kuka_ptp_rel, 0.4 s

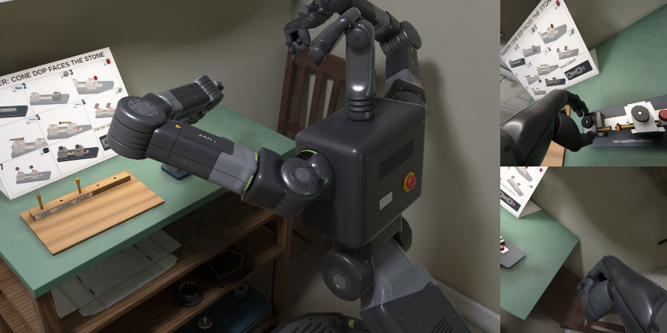R joints 123 57 -66 117 -91 105 -122, 431 -234 253, 0 -1 -100, 100 0 0, 0, tips 22 44 80, 18 48 125, 6 44 75, -10 40 66, -22 38 59. L joints 131 41 -114 119 72 -80 99, 501 168 72, 0 -1 -100, -94 -33 1, 35, tips 15 -22 124, 23 -72 125, 7 -72 125, -10 -41 65, -22 -40 59. Torso joints 181. Camera -457 897 810, 57 -61 -55, -72 -69 2

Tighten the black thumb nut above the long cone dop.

R: PTP_REL {A1 -0.26, A2 0.11, A3 -0.10, A4 0.22, A5 -0.11, A6 -0.18, A7 0.09}
L: PTP_REL {A1 -2.04, A2 -14.33, A3 -1.58, A4 -16.48, A5 18.43, A6 -18.75, A7 37.01}
L: GRIP(35.5)
L: SET_ring({ring_x 0.0, ring_y 1.1, ring_z 0.9})
L: SET_little({little_x 0.8, little_y 1.0, little_z 0.9})
SET_torso({t1 1.5})
